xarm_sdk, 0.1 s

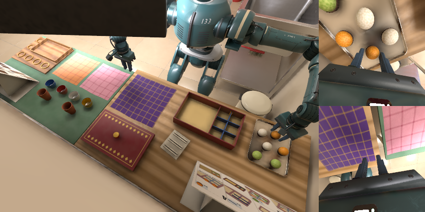R 382 -265 122, 0 0 -100, 0 -100 0, 26. L 336 573 36, 0 0 -100, -66 -76 0, 45. Base. Camera 860 268 785, -44 -31 -85, -51 86 -5
right.set_servo_cartesian([382.1, -265.2, 121.6, 179.9, 0.0, 0.0])
right.set_gripper_position(203)
left.set_servo_cartesian([335.5, 573.1, 36.0, -179.9, 0.3, -41.0])
left.set_gripper_position(346)
base.move(0.0, 0.0, 0.0)

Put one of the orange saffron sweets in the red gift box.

left.set_servo_cartesian([335.5, 573.4, 36.9, -179.9, 0.3, -41.0])
left.set_gripper_position(255)
